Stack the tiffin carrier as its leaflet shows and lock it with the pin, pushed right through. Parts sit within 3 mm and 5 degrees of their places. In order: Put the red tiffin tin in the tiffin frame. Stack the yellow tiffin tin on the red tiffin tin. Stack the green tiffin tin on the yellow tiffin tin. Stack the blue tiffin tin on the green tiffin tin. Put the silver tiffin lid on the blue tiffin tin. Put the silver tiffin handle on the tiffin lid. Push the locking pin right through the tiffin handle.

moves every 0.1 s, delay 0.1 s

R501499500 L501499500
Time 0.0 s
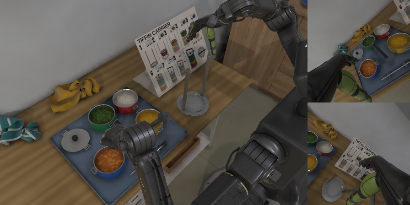C548 R542636443500600500432500574096t515488623i521606624m504606625r487607622l472604602e616621465 L475667351500600500568500426096t515512623i521394624m504394625r487393622l472396602e513676291

B500499495
B499497482
B498494464
L502498502 B498491450
B497489440
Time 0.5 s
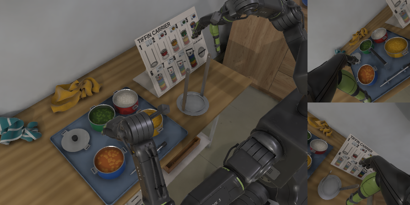C548 R551636451500600500440500580096t515488623i521606624m504606625r487607622l472604602e627621466 L476667366500600500560500420096t515512623i521394624m504394625r487393622l472396602e508676302

B497488435
B497489437
B497490445
B497492457
R501499499 L501499499 B499495474
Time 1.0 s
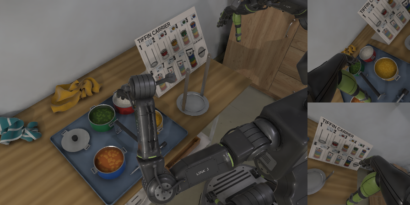C548 R575636466500600500458500591096t515488623i521606624m504606625r487607622l472604602e652621465 L484667400500600500542500409096t515512623i521394624m504394625r487393622l472396602e502676330

B500498490
hold
hold
hold
hold
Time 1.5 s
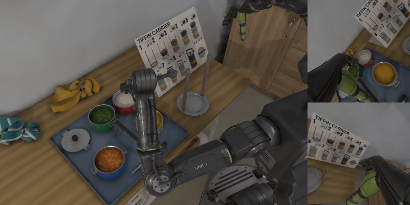C548 R577636467500600500460500592096t515488623i521606624m504606625r487607622l472604602e654621465 L484667402500600500540500408096t515512623i521394624m504394625r487393622l472396602e501676333

hold
hold
hold
R513499499e514494499 L497502509500504500500
R528499498e531487498 L492505519500509500500
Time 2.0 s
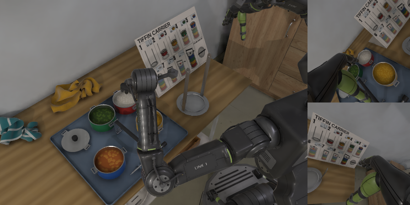C548 R579636467500600500460500591096t515488623i521606624m504606625r487607622l472604602e657620465 L484668404500600500538500408096t515512623i521394624m504394625r487393622l472396602e501675333

R541499498e546484495 L489508528500514500500
R549499497e554484491 L486511534500517500500
R554499496e556490491 L484514536501519501500
R554499496e551500496 L484516536501519501500
R552500496e548503494 L485520535501519500500
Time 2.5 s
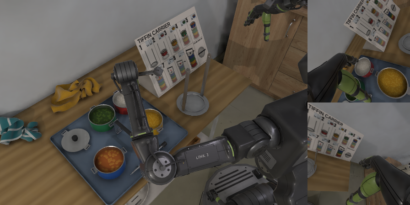C548 R605636465500600500460499592096t515488623i521606624m504606625r487607622l472604602e685614462 L476675421500600499507499400096t515512623i521394624m504394625r487393622l472396602e501658335

R549499497e547504490 L485523534501519500500
R538499497e535505492 L486527530501518501500
R525499498 L487530527501518501500
R512499499 L487532525501518500500
R504500500 L489531524501518500500
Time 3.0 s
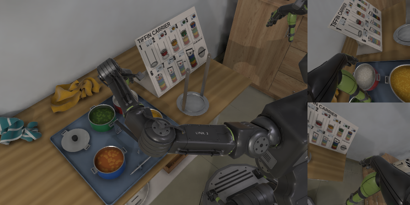C548 R622636464500600500460500592096t515488623i521606624m504606625r487607622l472604602e702617459 L468690437500600499473499404096t515512623i521394624m504394625r487393622l472396602e500647353

L492524520501514500500
L496515513501509501500
R502499500 L499507506501505501500
hold
hold
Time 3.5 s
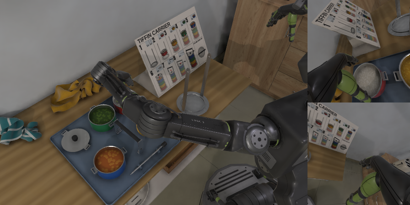C548 R622637464500600500460500592096t515488623i521606624m504606625r487607622l472604602e702617459 L465698443500600500458500409096t515512623i521394624m504394625r487393622l472396602e499648365

hold
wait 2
R502499500 L501497499
R503498499
hold
R502499500
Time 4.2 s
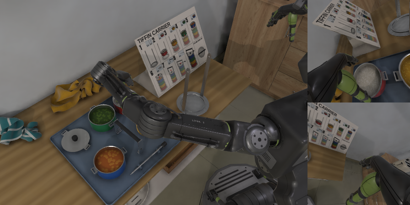C548 R623636464500600500460500592096t515488623i521606624m504606625r487607622l472604602e702617459 L465698443500600500458500409096t515512623i521394624m504394625r487393622l472396602e499648365

hold
L502498500
Lt500501500i500498500
Lt500507497i500492496m500495498r500498499
Lt498514492i500486492m500487492r500491495l500495497
Lt500520488i500480487m500484489r500485491l499491494
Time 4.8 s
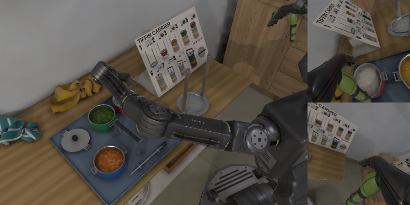C548 R623636464500600500460500592096t515488623i521606624m504606625r487607622l472604602e702617459 L465698443500600500458500409096t515515622i521392623m504391624r487392621l472395602e499648364

Lt500517487i500481485m500485488r500484489l498484486
Lt500511490i500489490r500485488l498484484
Lt500504494i500494493m500492493
Lm500495496r500494495
Lt501500499l499497496
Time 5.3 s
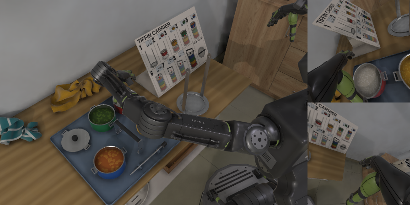C548 R623636464500600500460500592096t515488623i521606624m504606625r487607622l472604602e702617459 L465698443500600500458500409096t515536606i521371608m504372609r487371606l471379588e499648364

L501505500t500493508i500512510m500511510r500511509l501505506
L501516500499500500500t500490509i500505504m500503503r500506505l500501501
L500524500t500492505i500504502m500502500r500505504l500501501
L501525500t500499501i500505504m500505504r500505503l500502502
L502523500t500501500i500503503m500504504
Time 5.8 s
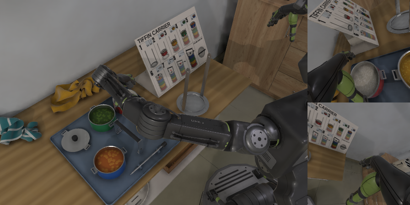C548 R623636464500600500460500592096t515488623i521606624m504606625r487607622l472604602e702617459 L465706443500600499458499409096t515527613i521377612m504375612r487376611l471382592e498651365

L501520500t500501500i500503503r500504503
L501514500t500499501i500503502m500503502
Lt500497502
Lt500496502i500502501m500502500
L501498499t500487505i500508503m500505501r500505503l501506504
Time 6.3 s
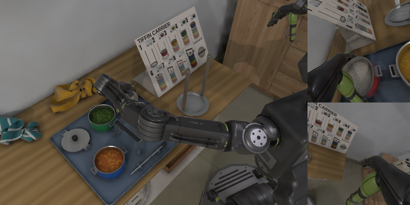C548 R623636464500600500460500592096t515488623i521606624m504606625r487607622l472604602e702617459 L465714443500600499458500409096t515526615i521382617m504381618r487381614l471384594e497654365

Lt501478507i500512504m500507502r500501500l501500500
Lt501483506i500511504r500506504l500505504
Lt500489504
Lt500490503i499510504m500504501
Lt500489503i499511505m500505502r500503501l500502502
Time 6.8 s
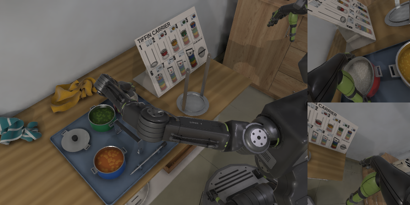C548 R623636464500600500460500592096t515488623i521606624m504606625r487607622l472604602e702617459 L465713443500600499458499409096t515514620i521387618m504386619r488387618l472390598e497654365

Lt501487503i499512505m500505502r500502501l500502501
Lt501485504i499513505m500505502r500502501l500502501
Lt501482504i499515505m500506502r500503502l500502501
Lt501480505i499516506m500507503
Lt500480504i499517506
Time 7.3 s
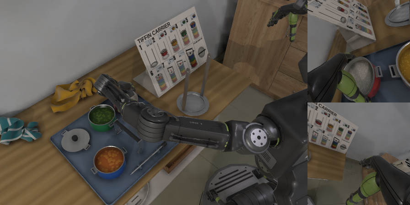C548 R623636464500600500460500592096t515488623i521606624m504606625r487607622l472604602e702617459 L466713443500600500458500409096t515514621i521387619m504388621r488390620l473397603e497654365

Lr500505501l499498499
hold
hold
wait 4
L501499500
L501491499
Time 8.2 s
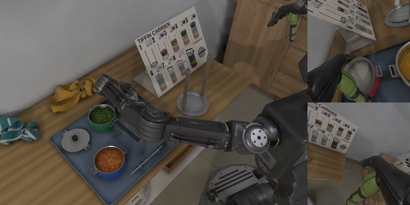C548 R623636464500600500460500592096t515488623i521606624m504606625r487607622l472604602e702617459 L465713443500600500458500409096t515513622i521386619m504387622r487391620l472395602e497653365

L501479499
L501464500t498482502i499520506m501508501
L502456501
L502462501t496483502r502505502
L502474500
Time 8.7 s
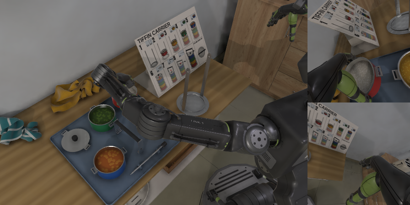C548 R623636464500600500460500592096t515488623i521606624m504606625r487607622l472604602e702617459 L465698443500600500458500409096t517512622i521387620m504387621r487390620l472395602e499648365

L501486499
Lt496484502r502508502
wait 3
Lt495484502
L502497500
hold
L502497500
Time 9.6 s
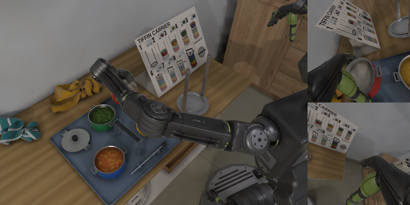C548 R623636464500600500460500592096t515488623i521606624m504606625r487607622l472604602e702617459 L466695443500600499458499409096t515513622i522387620m504387621r487391620l472395602e499647365

hold
Lt495485502r503509503
hold
L506494496500497500500
L514487490500493500500r502511503
L523479483501489501500
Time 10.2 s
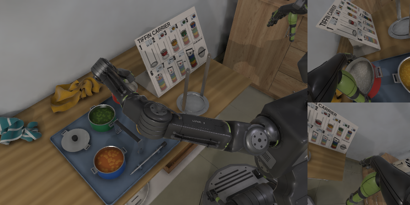C548 R622636465500600500460500592096t515488623i521606624m504606625r487607622l472604602e702617459 L468693441500600499463499407096t514514622i522388620m504388621r488391621l472395602e499646360

L530473478501485501500
L533468478501482500500i497517505r502509502
L530463480501481500500
L525459483500481500500
L521455486500481500500t497485502r502510503
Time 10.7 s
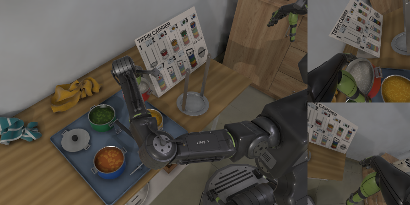C548 R623636464500600500460500592096t515488623i521606624m504606625r487607622l472604602e702617459 L483676430499600501494501400096t514514622i521388620m504388622r487391621l472395602e501651339

L518452488500481500500
L515451491500481500500
L516453495500482500500
L520458499500482500500
L525465503500481500500
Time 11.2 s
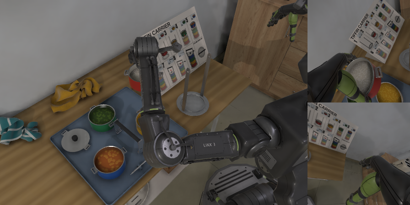C548 R623636464500600500460500592096t515488623i521606624m504606625r487607622l472604602e702617459 L492652427498600501529502404096t515514622i521388620m504388622r487391621l472395602e506639336

L529473507500481500500
L535480511500482500500
L540487515500481500500
L544493518501481500500
L546497520501482500500e526464519
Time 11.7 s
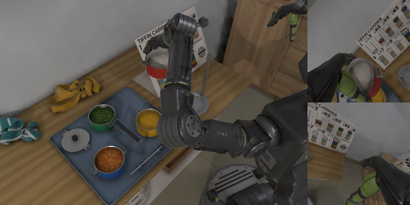C548 R623636464500600500460500592096t515488623i521606624m504606625r487607622l472604602e702617459 L511644433498600501561502421096t515514622i521388620m504388621r487391621l472395602e517619341

L547498521501482500500e524467527
L548499522500481500500e521473536
L547499521500481500500e518479542
L546499521501482500500e516485545
L539499518501485500500e507495546
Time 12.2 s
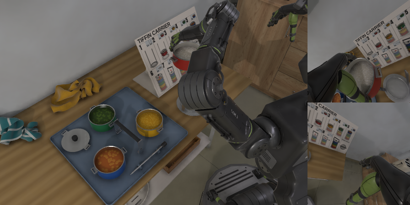C548 R623636464500600500460500592096t515488623i521606624m504606625r487607622l472604602e702617459 L537644445496600501584503446096t515514622i521388620m504388621r487391621l472395602e529605361

L529499513500489500500e493509546
L517499507500493499500e488514535
Le492508516
hold
hold
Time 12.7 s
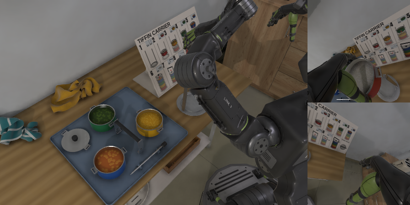C548 R623636465500600500460500592096t515488623i521606624m504606625r487607622l472604602e702617459 L545644449497600501590503456096t515514622i521388620m504388621r487391621l472395602e526609375

hold
hold
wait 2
R500499499 L499499499
hold
L500498499
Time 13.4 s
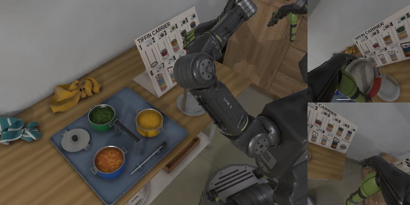C548 R623636464500600500460500592096t515488623i521606624m504606625r487607622l472604602e702617459 L545644448497600501590503456096t515514622i521388620m504388621r487391621l472395602e525609375

hold
L501499500
L501506501500499501500
L501514502
L501519502500500501500
L501520501500500501500
